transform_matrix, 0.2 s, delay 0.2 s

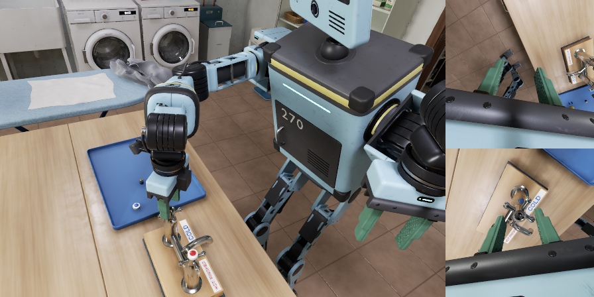R 568 23 1032, 0 0 -100, -78 -62 0, 46. L 389 372 1214, 0 1 -100, 71 -71 0, 50. Base. Camera 755 427 1563, -49 -61 -63, -82 57 9
right matrix: 0.622 -0.783 0.001 0.568 -0.783 -0.622 0.000 0.023 0.001 -0.001 -1.000 1.032; gripper: 0.046
left matrix: 0.705 0.709 0.002 0.389 0.709 -0.705 0.006 0.372 0.006 -0.003 -1.000 1.214; gripper: 0.050
base: 0.000 0.000 0.000

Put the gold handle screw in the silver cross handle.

right matrix: 0.753 -0.658 0.004 0.562 -0.658 -0.753 0.001 -0.045 0.002 -0.003 -1.000 1.053; gripper: 0.037
